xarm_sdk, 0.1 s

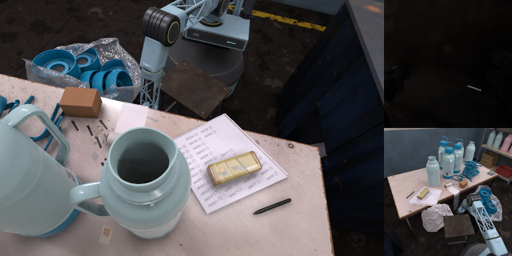R 682 -191 30, 0 0 -100, -25 -97 0, 109, tips 0 -67 176, 30 66 178, 0 65 178, -30 66 178. Camera 1231 33 1237, -52 0 -85, -19 97 12
arm.set_servo_cartesian([682.2, -191.3, 29.6, 179.7, 0.0, -14.8])
arm.set_gripper_position(609)
arm.move_thumb(0.0, -67.2, 176.1)
arm.move_index(30.3, 65.9, 178.3)
arm.move_middle(0.0, 65.3, 177.6)
arm.move_ring(-30.3, 65.7, 178.2)

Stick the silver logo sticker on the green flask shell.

arm.set_servo_cartesian([682.7, -191.1, 34.9, 179.9, 0.2, -19.9])
arm.set_gripper_position(613)
arm.move_thumb(0.0, -66.9, 176.1)
arm.move_index(30.3, 66.0, 178.3)
arm.move_middle(0.0, 65.6, 177.3)
arm.move_ring(-30.3, 65.9, 178.3)
